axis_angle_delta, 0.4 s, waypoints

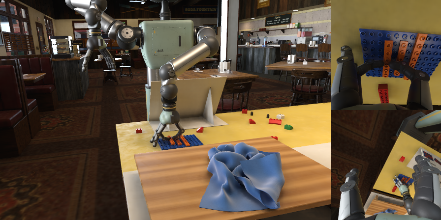R 279 -403 349, 0 0 -100, -49 87 0, 126, tips 0 -75 145, 23 74 147, 0 74 147, -23 74 147. L 525 -105 17, 0 0 -100, 2 100 0, 9, tips 0 16 129, 23 -85 143, 0 -11 131, -23 -78 145. Base. Camera 1552 -350 450, -94 21 -26, 22 97 -3

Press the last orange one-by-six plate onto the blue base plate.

right position: 0.0 0.0 0.0
left position: 0.1 -0.1 -0.2; rotation: -0.44 -0.65 0.62 0.5; gripper: 0.0; thumb: 0.0 -0.5 -0.3; index: 0.0 -0.5 -0.3; middle: 0.0 0.8 -0.4; ring: 0.0 0.0 0.0
base: 0.0 0.0 0.0
